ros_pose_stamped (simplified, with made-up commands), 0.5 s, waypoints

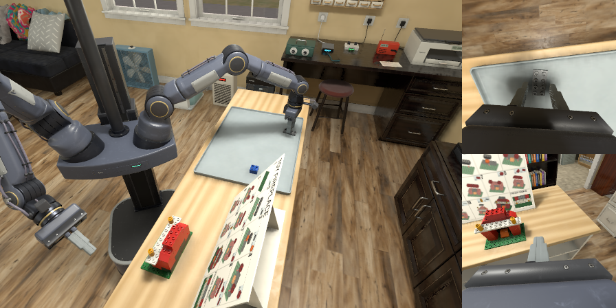R 578 -45 127, 61 59 -53, 69 -72 0, 0. L 120 787 36, 0 0 -100, 70 -72 0, 44. Base. Camera 1012 210 765, -72 22 -66, 29 96 0
right_pose: {position: {x: 0.5777, y: -0.0453, z: 0.1272}, orientation: {x: -0.811, y: -0.327, z: -0.450, w: 0.181}}
right_gripper: {position: 0.0000}
left_pose: {position: {x: 0.1198, y: 0.7873, z: 0.0364}, orientation: {x: -0.927, y: -0.376, z: 0.000, w: 0.000}}
left_gripper: {position: 0.0435}
base: {forward: 0.0000, left: 0.0000, turn_left: 0.000}

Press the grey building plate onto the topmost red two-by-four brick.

right_pose: {position: {x: 0.5777, y: -0.0452, z: 0.1273}, orientation: {x: -0.811, y: -0.327, z: -0.450, w: 0.182}}
right_gripper: {position: 0.0014}
left_pose: {position: {x: 0.1195, y: 0.7871, z: 0.0210}, orientation: {x: -0.927, y: -0.376, z: 0.000, w: 0.000}}
